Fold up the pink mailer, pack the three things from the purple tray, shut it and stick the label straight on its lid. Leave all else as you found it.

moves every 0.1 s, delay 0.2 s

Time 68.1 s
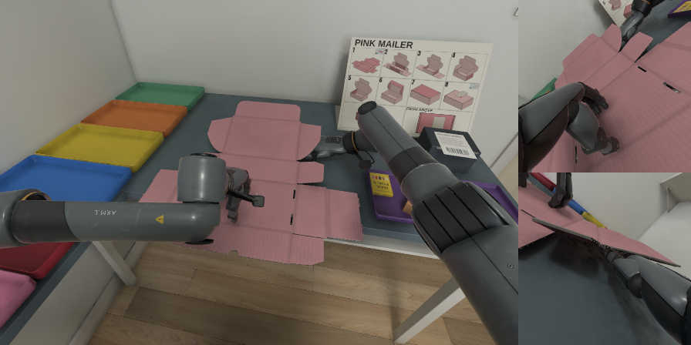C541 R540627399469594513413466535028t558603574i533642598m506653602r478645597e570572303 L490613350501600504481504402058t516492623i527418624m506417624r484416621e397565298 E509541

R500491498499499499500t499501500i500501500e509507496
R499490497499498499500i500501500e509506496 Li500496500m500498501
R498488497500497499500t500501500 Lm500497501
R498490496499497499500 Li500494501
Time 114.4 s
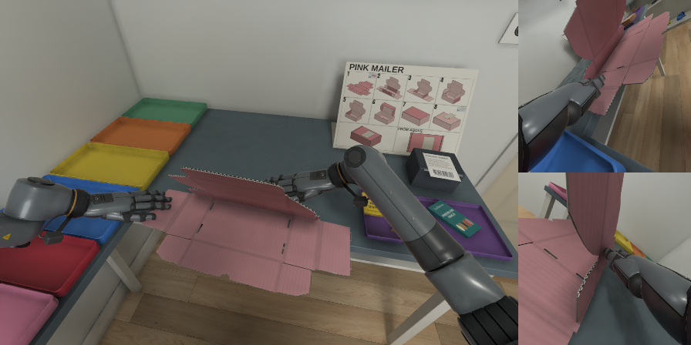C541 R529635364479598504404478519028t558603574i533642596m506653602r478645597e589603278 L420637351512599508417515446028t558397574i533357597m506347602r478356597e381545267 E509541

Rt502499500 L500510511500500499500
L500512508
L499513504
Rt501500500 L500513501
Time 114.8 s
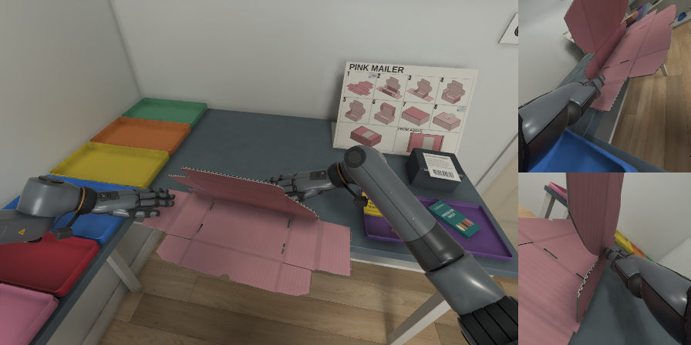C541 R529635364479598504404478519028t558603574i533642596m506653602r478645597e589603278 L420641356514599508417516446028t558397574i533357597m506347602r478356597e381549272 E509541

L500511500
hold
Rt502499500 Lr500501501
hold
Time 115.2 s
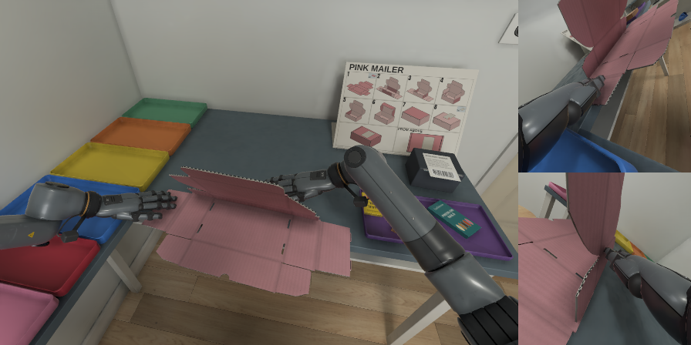C541 R529635365479598504404478519028t558603574i533642596m506653602r478645597e589603279 L420645357515598510417518447030t558397574i533356595m506345598r478355596e381552274 E509541

Rt501500500
R500501500 Lm500503504
R499502496 Lr500502502
R499502493 Li500502502m500504505
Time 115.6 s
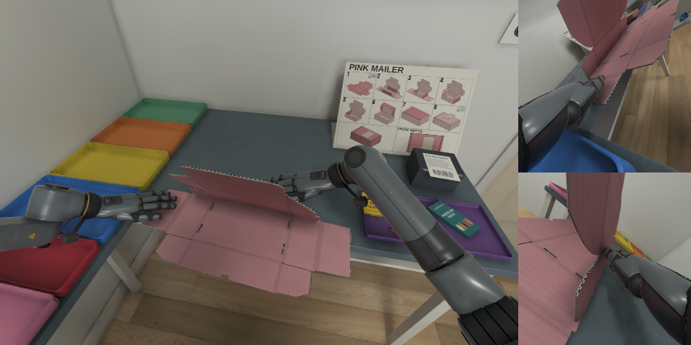C541 R529635364479598504404478519028t559603574i533642596m506653602r478645597e589603278 L420645357516598510417518447030t558397574i533356595m506345598r478355596e381552274 E509541

R499504492500501499500t498500501 L500504499m500505506
R498505491 Lm500505507
R498507491 Li500502502m500506507r500502503
R499508492500500499500t501500500 Lm500505506
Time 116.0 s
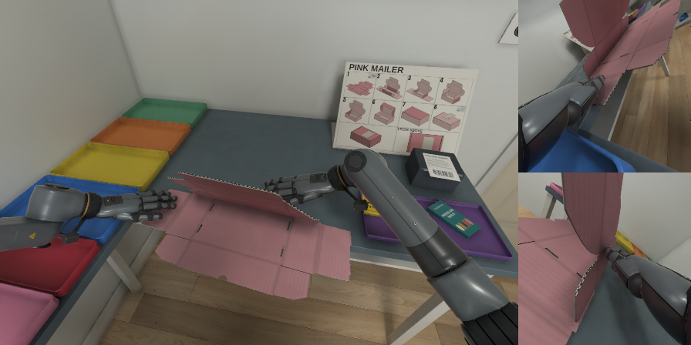C541 R528636361479598504404479520028t558603574i533642596m506653602r478645597e591605275 L420645357516598510417519447029t558397574i533357596m506345599r478355596e381552274 E509541

R499508493500500498500t502499500 Lm500506507
R499508493500500497500 Li500502502
R498508494t502499500 Li500502503r500501501
R498508494500499498500t504499500
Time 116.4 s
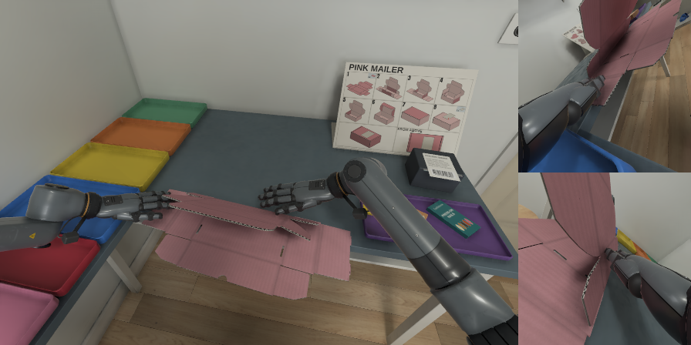C541 R528638358480598504404480521027t556604574i533642596m506653602r478645597e592607273 L420645357516598510417519447029t558397574i533358596m506346600r478356597e381552274 E509541

Rt503499500 Lm500506506
R499507499t506498500 Li500501501
Rt503498500
Rt504498500
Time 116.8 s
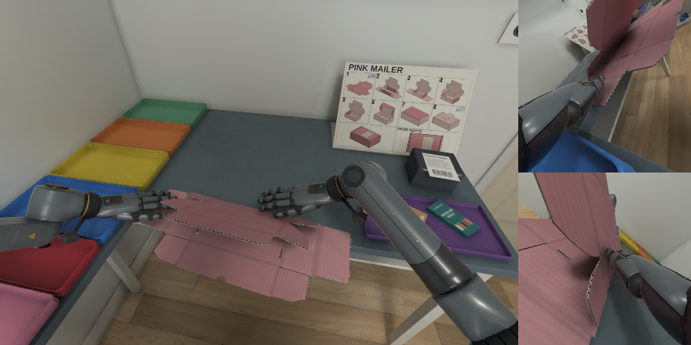C541 R527639356480598503404480521027t555604574i533642596m506653602r478645597e592608272 L420645358516598510418519447028t558397574i533358597m506346600r478356597e381552274 E509541

Rt505497500
Rt506497500 Li500501501m500507507
Rt502499500 Lr500501501
Rt507497500
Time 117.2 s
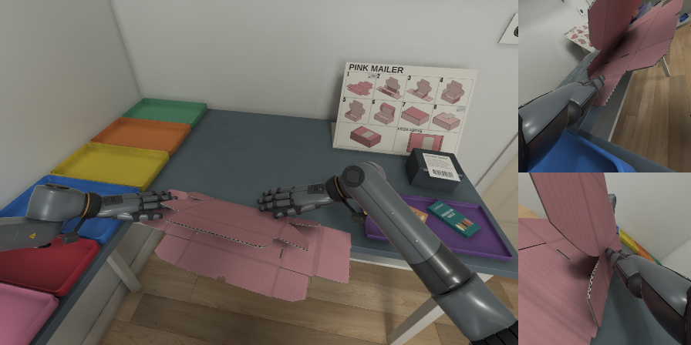C541 R527639356480598503404480521027t556604574i533642596m506653602r478645597e592608272 L420645358516598510417519447029t558397574i533358597m506346600r478356597e381552274 E509541

Rt503498500 Lm500507508
Rt505497500 Li500500501
Rt506497500
Rt506497500 Lm500508508r500501500
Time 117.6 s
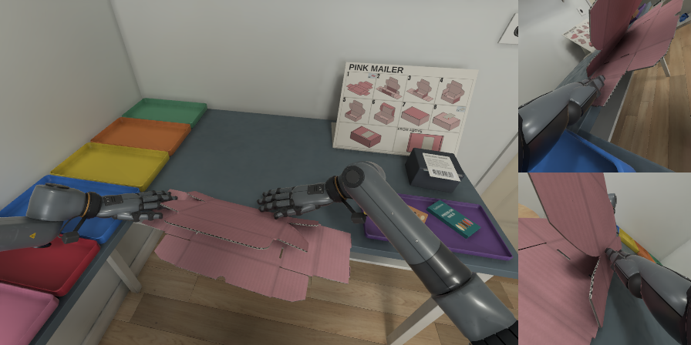C541 R527639356481598503404481521027t556604574i533642596m506653602r478645597e592608272 L420645358516598510417519447028t558397574i533358597m506346600r478356597e381552274 E509541

Rt506497500 Li500503503
Li499504504m500508509
Rt505498501 Li500503502m500508509r500502502
Li500500499r500500501
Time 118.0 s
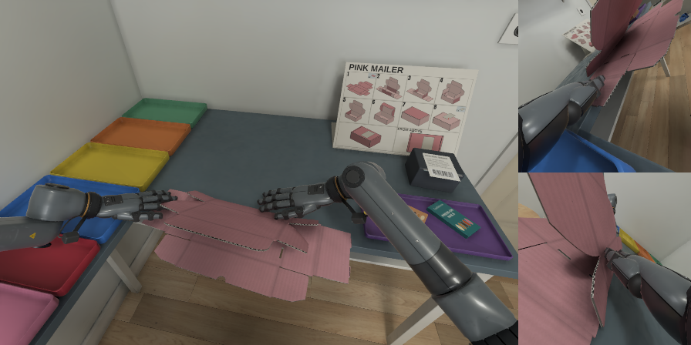C541 R527640356481598503404480521029t558602573i533642596m506653602r478645597e592608272 L420645358516598510417519447028t558397574i533358597m506347600r478357597e381552274 E509541

hold
Lr500501501
Lm500509509r500499500
Rt504499501
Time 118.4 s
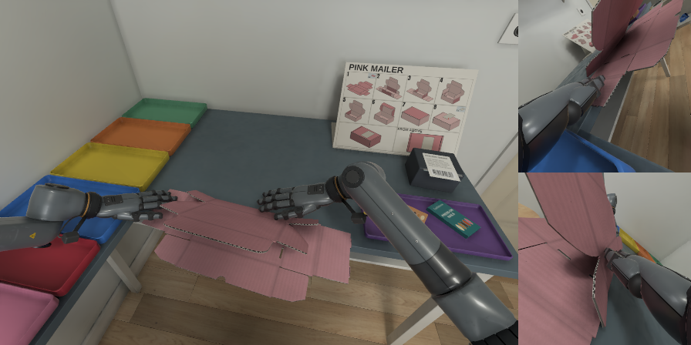C541 R527640356481598503404481521029t558602574i533642596m506653602r478645597e592608272 L420645358516598510417519447028t558397574i533358596m506346601r478356597e381552274 E509541

hold
hold
hold
Lr500503503
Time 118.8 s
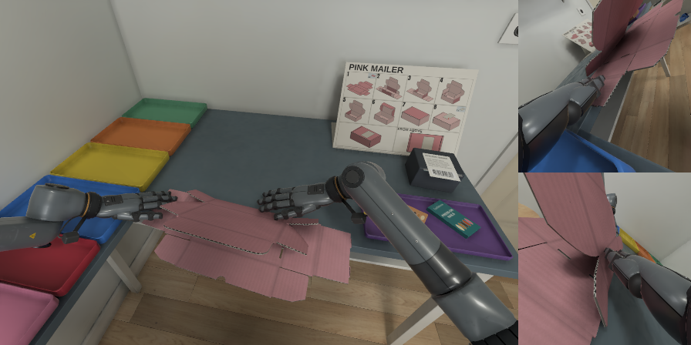C541 R527640356481598503404481521028t558603574i533642596m506653602r478645597e592608272 L420645358516598510417519447028t558397574i533358596m506346601r478355597e381552274 E509541

Lm500509510
Lr500500498
Rt505498500 Lm500509509
Lr500498496
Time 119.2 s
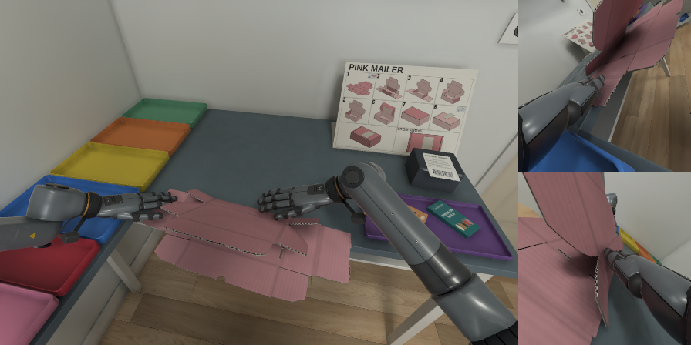C541 R527640356481598503404481521028t558603574i533642596m506653602r478645597e592608272 L420645358516598511417519447028t558397574i533358596m506347602r478358599e381552274 E509541

Lm500508508r500498496
Lm500509509r500498496
Lr500499496
R501500501501500499500 Lr500499496
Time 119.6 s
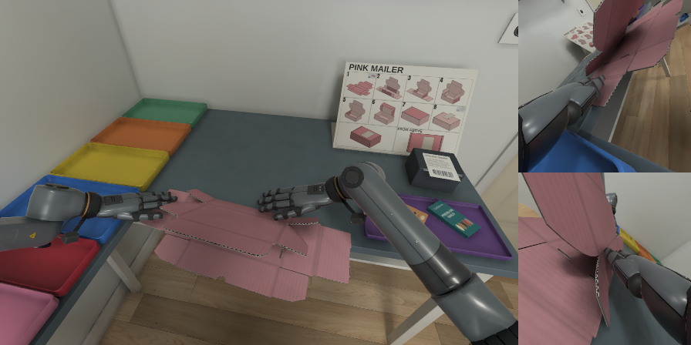C541 R527640356481598503404481521028t558603574i533642596m506653602r478645597e592608272 L420645358516598511417519447028t558397574i533358596m506347601r478357598e381552274 E509541

R502494503501500500500 Lr500499497
R503489506501500501500 Lr500499500
R503487508502500502500 Lr500502503
R503487511501500502500t502499499 Lr500501502
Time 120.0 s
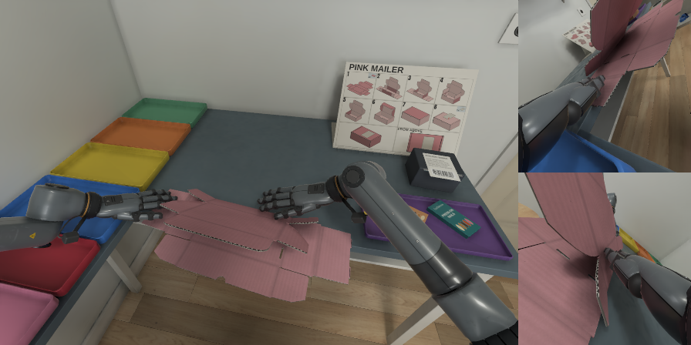C541 R527638357481598504404480521029t559603574i533642596m506653602r478645597e592607272 L420645357516598511417519447028t558397574i533358596m506347601r478355595e381552273 E509541

R504488515501500502500t501500499
R506489518501500502500t500500499 Lm500510510
R508492518500501502500t502500500
R510495519500502501500t498501500
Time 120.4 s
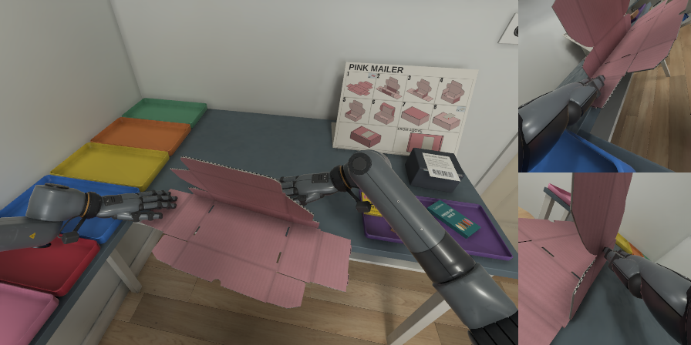C541 R529632362477597505405477521029t561602574i533642596m506653602r478645597e591604276 L420645357516598510417519447028t558397574i533358596m506347601r478356597e381552274 E509541

R512497519501502501500t497501501
R513500518501504501500
R514503517500506500500
R514506516500506500500
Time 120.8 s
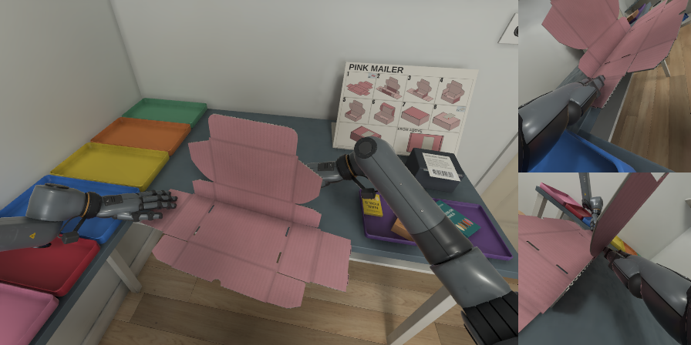C541 R534630370475597506406475524028t559603574i533642596m506653602r478645597e590601281 L420645358516598511417519447028t558397574i533358596m506347601r478356597e381552273 E509541

R513508514501506501500
R512509513501507501500 Lm500510510
R512510511501507501500
R510511509501506501500
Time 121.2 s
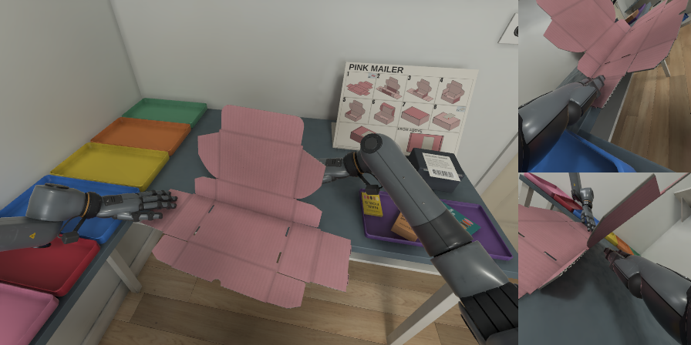C541 R540633377475596509409473533028t558603574i533642596m506653602r478645597e589600282 L420645358516598511417519447028t558397574i533358596m506347601r478356597e381552273 E509541

R508513508500506501500
R505510506500504500500
R502505503
hold
